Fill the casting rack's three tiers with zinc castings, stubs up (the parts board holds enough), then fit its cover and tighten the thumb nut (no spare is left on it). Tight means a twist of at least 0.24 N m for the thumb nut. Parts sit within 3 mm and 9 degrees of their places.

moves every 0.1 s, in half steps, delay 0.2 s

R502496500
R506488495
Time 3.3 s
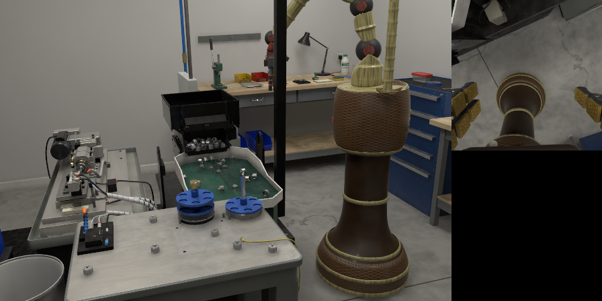C518 R555603837500600500509500600132e627459819

R515476483500498500500
R527456466500494500500
R540434449500490500500
R547422442500490500500
R547420438500490500500
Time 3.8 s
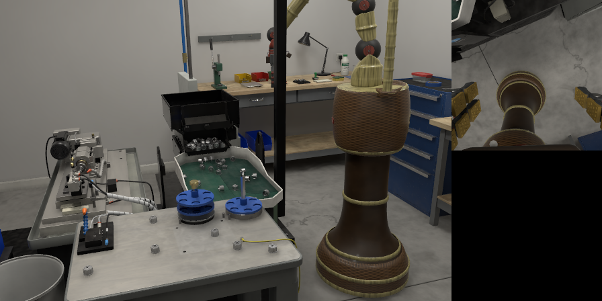C518 R559597832500600500506500600132e632456816

R547420438498490498500
R545420440498490498500
R545420440498490498500
R547420440498488498500
R549418440498488498500
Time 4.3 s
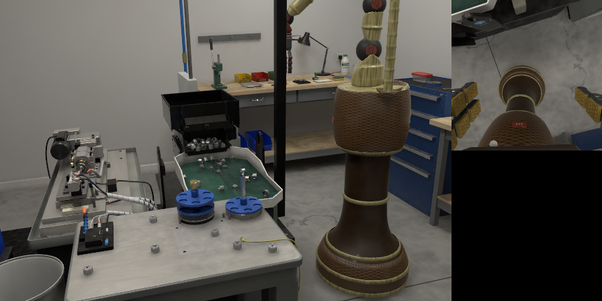C518 R572576815499600501496499600132e656446808

R549418440498490498500
R547418440496490498500
R547420440496490498500
R545420442498490498500
R545420442498490496500
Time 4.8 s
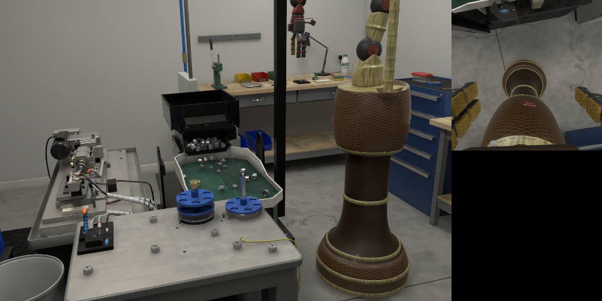C518 R585554798498600501486499599132e679442805

R538432451498492496500
R527452466498494498500
R518472481498496498500
hold
hold
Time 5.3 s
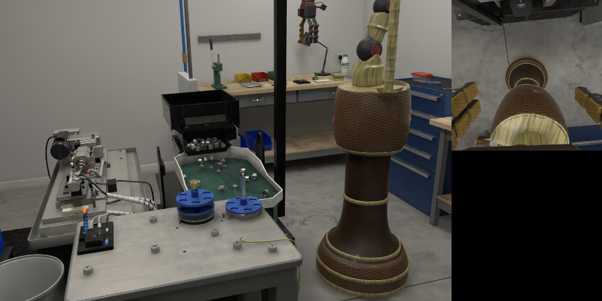C518 R594538785499600501478499598132e693442808

hold
hold
hold
R508494503
hold
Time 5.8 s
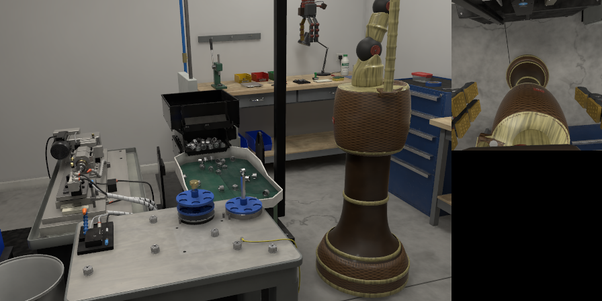C518 R594537784500600500478500598132e693442809

hold
hold
hold
B500502500
B498506500
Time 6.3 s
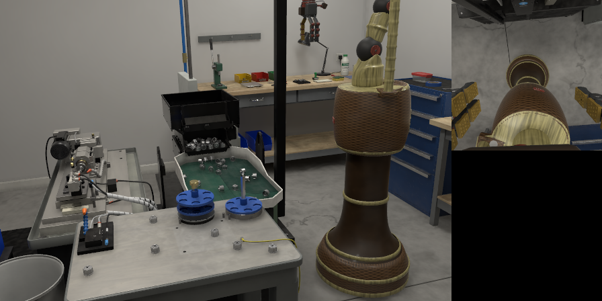C518 R595537785500600500478500598132e694442809

R504496500 B497511500
B496516500
B494521500
B493525500
B492529500
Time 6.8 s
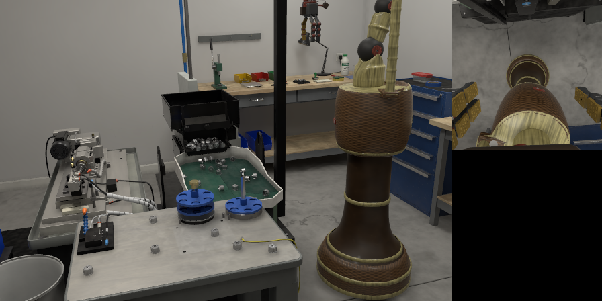C518 R596537779500600500478500598132e695443804

B491533500
B490537500
B489541500
B488544500
B487546500
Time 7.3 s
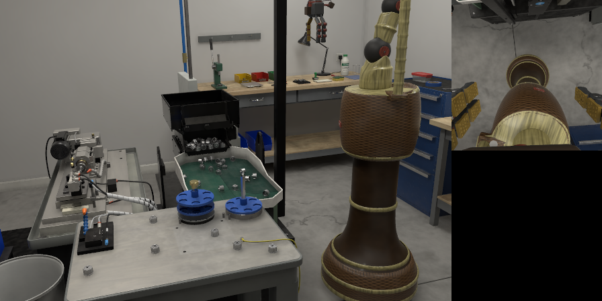C518 R599537761500600500478500598132e698443787

B487548500
B487549500
B486550500
B486551500
B486551500
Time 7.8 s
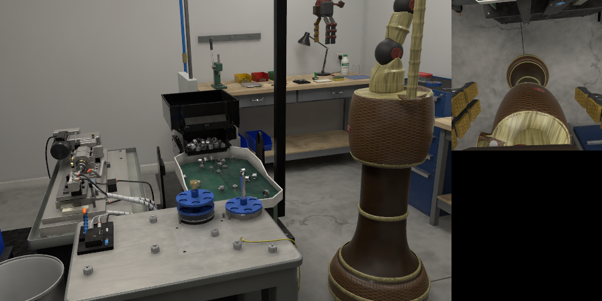C518 R604537734500600500478500598132e702443761

B486550500
B487549499
B487547499
B487545500
B488543500
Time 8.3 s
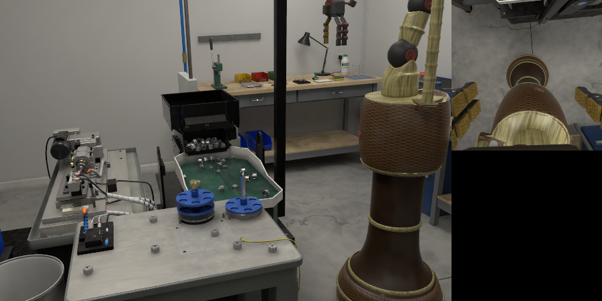C518 R609537707500600500478500598132e707443733

B489540500
B490536500
B491533500
B492529500
B493524500
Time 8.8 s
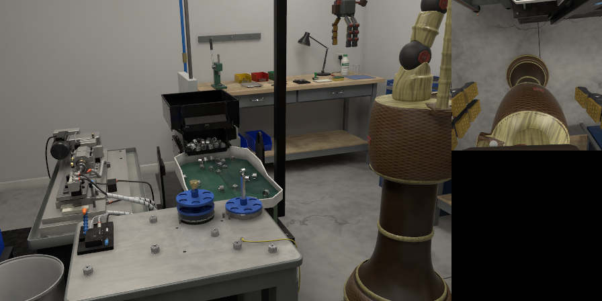C518 R613537684500600500478500598132e712443710

B495520500
B496515500
B497510500
B499505500
B501503500
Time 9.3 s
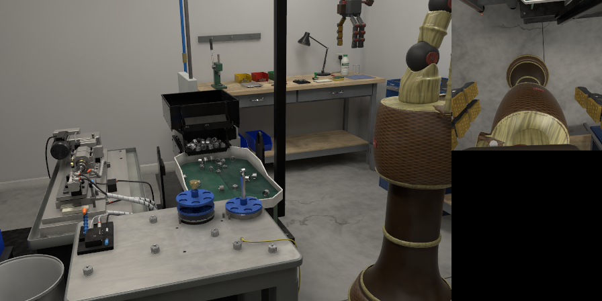C518 R615537673500600500478500598132e714443697

B505505500
B509510500
B514516500
B519521500
B523526500
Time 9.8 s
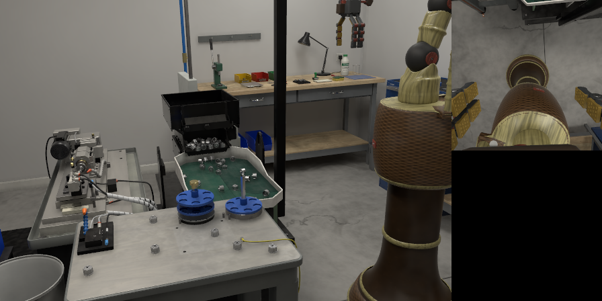C518 R613536670500600500478500598132e711442694

R498498498 B527531500
B531535500
B534538500
B537542500
B540545500
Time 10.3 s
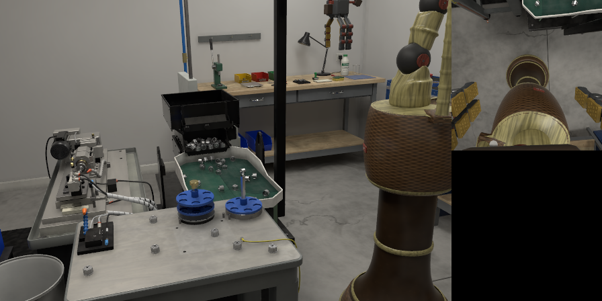C518 R596537655500600500478500598132e697442680

B542548500
B544550500
B545552500
B546552500
B547552500
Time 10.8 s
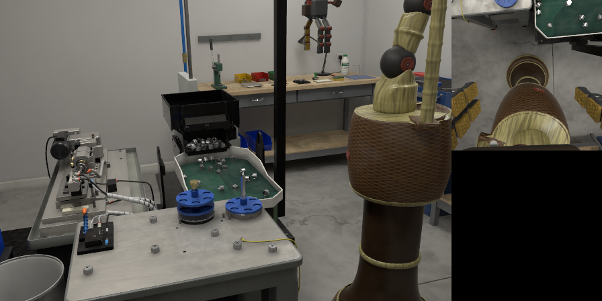C518 R571537631500600500478500598132e673442657

B546553500
B545552500
B544550500
B543548500
B541546500
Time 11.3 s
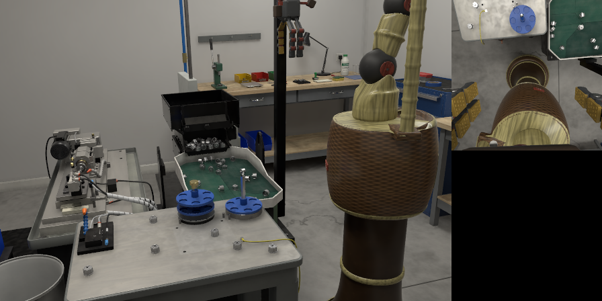C518 R544537605500600500478500598132e645442631

B538544500
B535540500
B532536500
B528532500
B524528500
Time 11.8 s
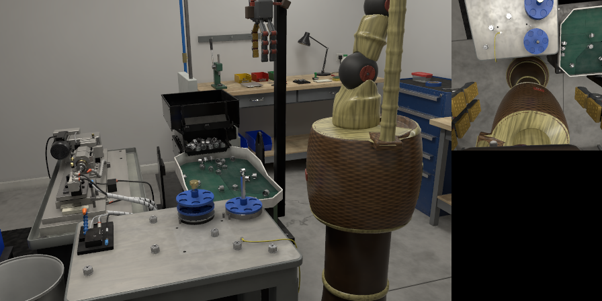C518 R521537583500600500478500598132e622443609

B520523500
B516517500
B511512500
B506507500
hold
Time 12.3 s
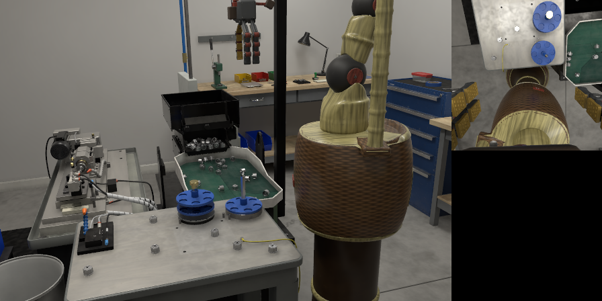C518 R508537571500600500478500598132e609443596

hold
hold
hold
hold
hold
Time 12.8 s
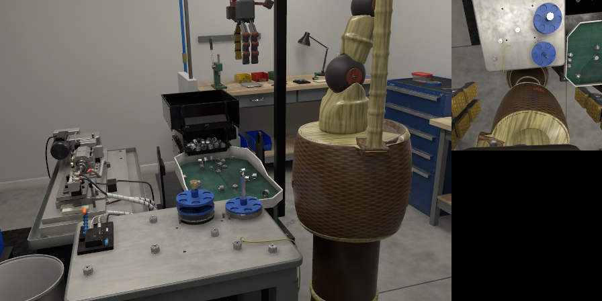C518 R508536571500600500478500598132e607443594

R504504502e500506500
R506512504e500516500
R506522504e498526500
R504530502e496534500
R502538502e496540500
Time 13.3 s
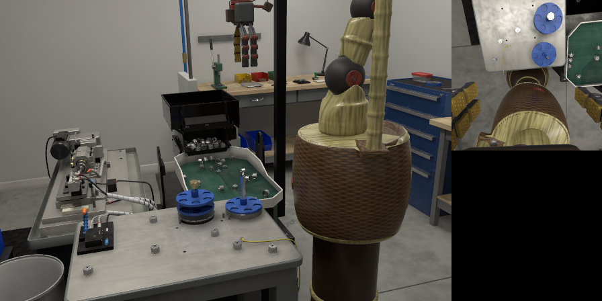C518 R507539570500600500478500598132e606444594

R502546502e496542500
R502548502e496542500
R504544502e496542500
R504538502e498542500
R504536502e498542500
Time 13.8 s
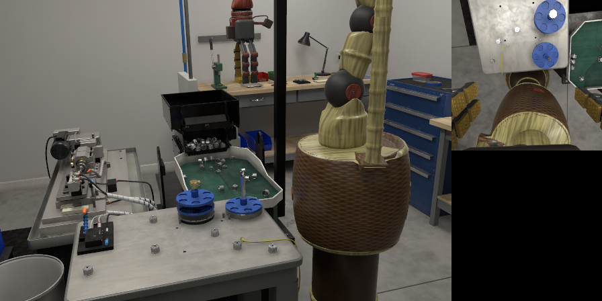C518 R507552570500600500478500598132e606455594

R504538502e498542500
R504540502e498542500
R502542502e496542500
R502542502e496542500
R504538502e498542500
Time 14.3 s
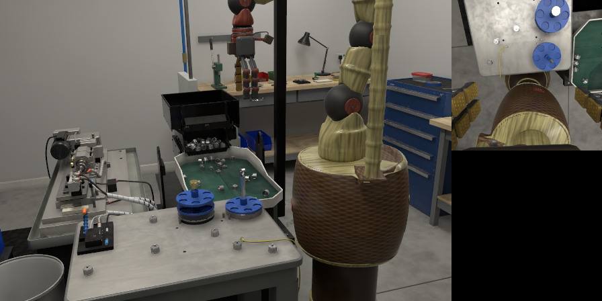C518 R508563570500600500478500598132e606466594

R504538502e498542500
R504536502e498542500
R502538502e498542500
R502538502e498542500
R502540502e496542500
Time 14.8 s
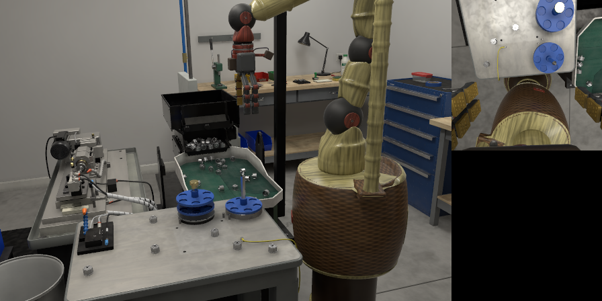C518 R508575570500600500478500598132e606478594

R504538502e498542500
R504540502e498542500
R504540502e498542500
R502540502e496542500
R502538502e498542500
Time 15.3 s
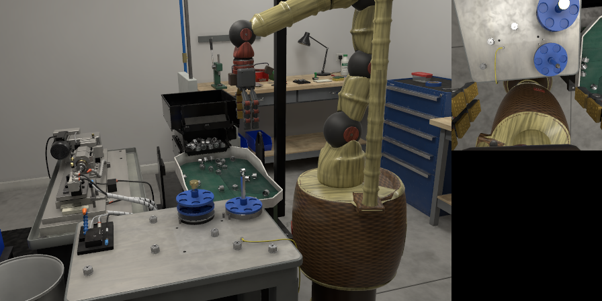C518 R508586570500600500478500598132e606490594

R502538502e498542500
R504536502e498542500
R504530502e500540500
R502522502e500536500
R502514502e498524500
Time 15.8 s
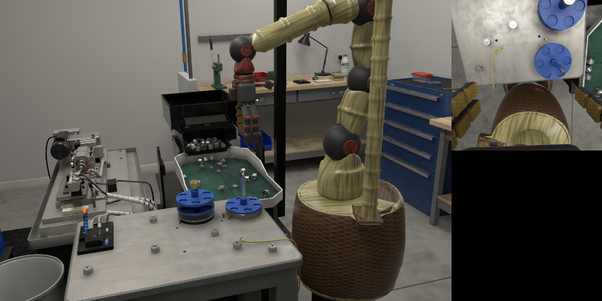C518 R508597570500600500478500598132e606501594

hold
hold
hold
hold
hold
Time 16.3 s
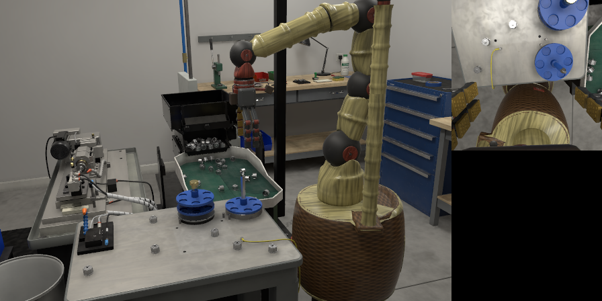C518 R508600570500600500478500598132e606506594

E499500
E484503
E456510
E421517
E393523
E380526
E385525
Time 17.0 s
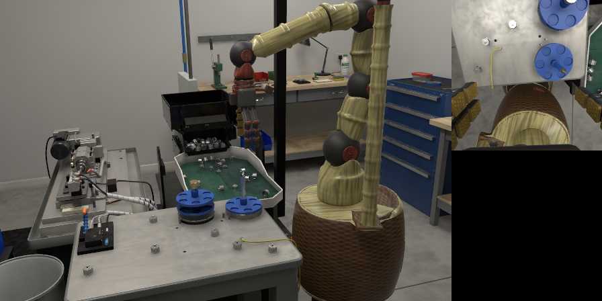C518 R508600570500600500478500598132e606506594

E408520
E443513
hold
hold
R502498503
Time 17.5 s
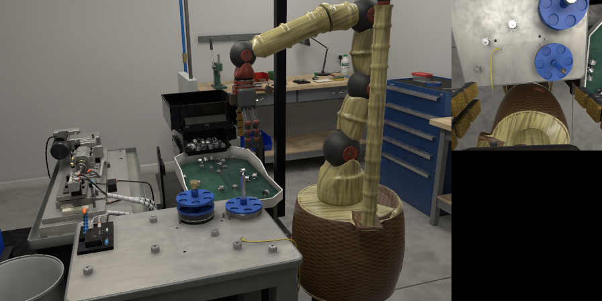C518 R508600570500600500478500598132e606506594

hold
hold
hold
R490504507500500500460
R474512512500500500460
R450522521500500500460
